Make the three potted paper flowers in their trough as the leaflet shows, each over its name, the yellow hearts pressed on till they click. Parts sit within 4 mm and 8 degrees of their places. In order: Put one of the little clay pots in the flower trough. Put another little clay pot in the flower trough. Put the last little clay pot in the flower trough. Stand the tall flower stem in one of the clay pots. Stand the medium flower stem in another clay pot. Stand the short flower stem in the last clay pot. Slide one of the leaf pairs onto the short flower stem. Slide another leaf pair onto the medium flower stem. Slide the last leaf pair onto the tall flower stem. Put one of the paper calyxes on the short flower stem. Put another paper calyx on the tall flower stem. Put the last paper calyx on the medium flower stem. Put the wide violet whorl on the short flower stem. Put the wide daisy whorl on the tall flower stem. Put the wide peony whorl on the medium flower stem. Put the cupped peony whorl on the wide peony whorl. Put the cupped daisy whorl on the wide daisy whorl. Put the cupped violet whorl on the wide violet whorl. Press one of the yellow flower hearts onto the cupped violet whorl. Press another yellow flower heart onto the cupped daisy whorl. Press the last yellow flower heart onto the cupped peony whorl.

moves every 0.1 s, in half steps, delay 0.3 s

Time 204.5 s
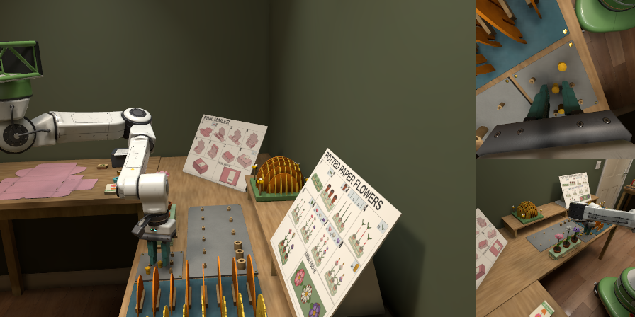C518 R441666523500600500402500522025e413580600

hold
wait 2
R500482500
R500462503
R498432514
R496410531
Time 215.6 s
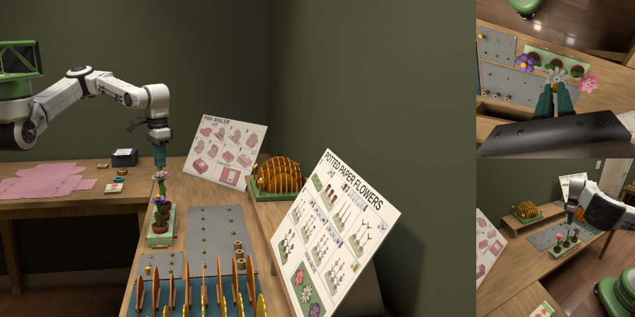C518 R433614589500600500447500584013e360547634

R491512502
R493516500
R497518500
R500516500
R500514500
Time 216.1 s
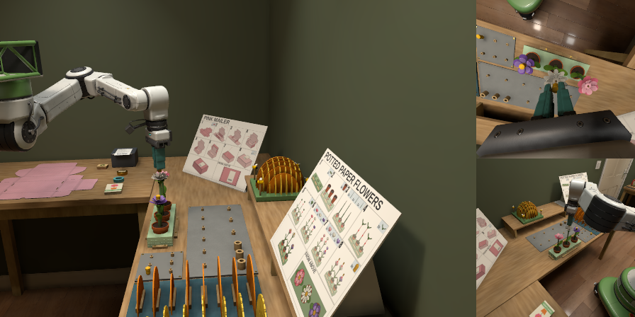C518 R432616589500600500446500584013e359548635

hold
hold
R500500500
hold
hold
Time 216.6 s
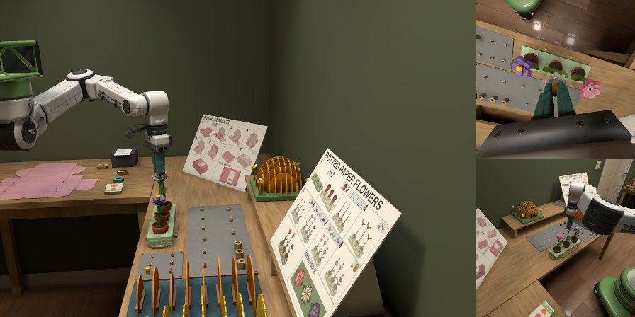C518 R432619589500600500447500584013e359550635

R500508500
R500514500
R500514500
hold
R497514500
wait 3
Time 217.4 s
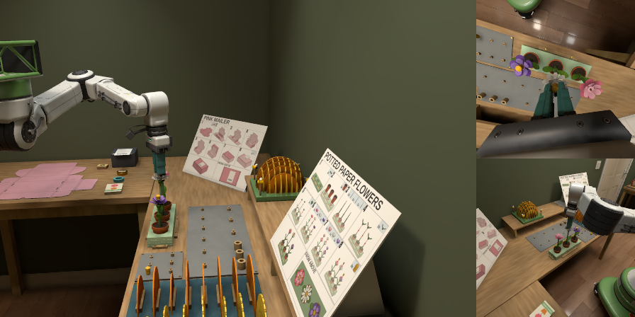C518 R432620590501600500447500585013e359551635

R497502500
R497492500
R500490500
R500490500
hold
hold
